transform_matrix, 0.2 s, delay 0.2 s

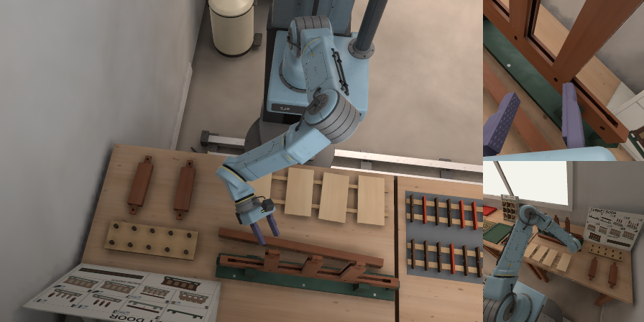R 653 -67 140, 79 51 -34, 61 -56 56, 52. Base. Camera 940 -58 1287, -40 -8 -91, -14 99 -2
matrix: -0.093 0.610 0.787 0.653 0.650 -0.562 0.512 -0.067 0.755 0.559 -0.344 0.140; gripper: 0.052
base: 0.000 0.000 0.000

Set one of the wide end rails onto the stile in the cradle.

matrix: -0.220 0.722 0.656 0.646 0.764 -0.291 0.576 -0.081 0.607 0.627 -0.488 0.140
